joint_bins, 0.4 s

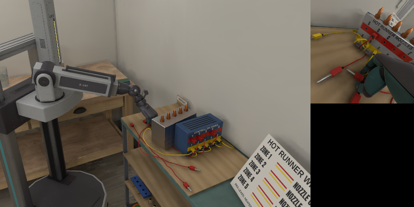R joints -33 75 13 -30 -48 67, 565 270 876, 3 14 -99, 96 -29 -2, 12, tips 15 26 122, 15 69 123, 6 37 87, -8 32 78, -18 32 70. Torso joints 704. Base. Camera 1206 -1182 1884, -35 80 -48, 92 40 1

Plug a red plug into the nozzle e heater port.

128 128 128 128 128 128 10 128 132 128 129 123 127 128 128 128 128 128 128 128 128 128 128 128 128 128
